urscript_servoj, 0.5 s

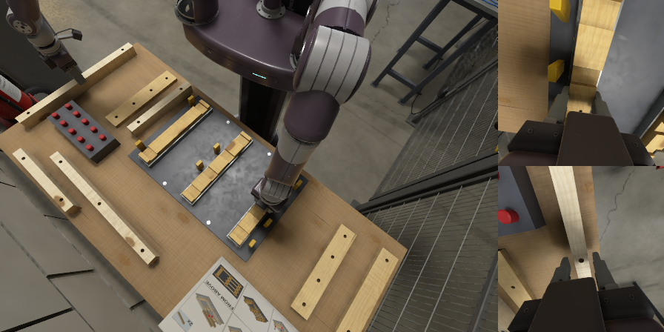R joints 53 56 16 76 0 32 -41, 341 -563 58, 0 0 -100, -21 -98 0, 44. L joints 10 42 31 92 -1 14 -21, 426 253 45, 0 1 -100, -21 -98 -1, 44. Torso joints 788. Base. Camera 605 231 768, -34 -10 -93, -46 88 7
servoj([0.9282, 0.9860, 0.2728, 1.3279, 0.0042, 0.5541, -0.7195]) # right
rq_move(136) # right
servoj([0.1742, 0.7288, 0.5491, 1.6097, -0.0181, 0.2483, -0.3659]) # left
rq_move(136) # left
set_torso([0.788])
set_base([0.000, 0.000, 0.0000])

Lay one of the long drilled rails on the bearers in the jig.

servoj([0.9300, 1.0353, 0.2821, 1.2980, 0.0047, 0.5227, -0.7217]) # right
servoj([0.1742, 0.7272, 0.5501, 1.6112, -0.0198, 0.2457, -0.3636]) # left
rq_move(164) # left
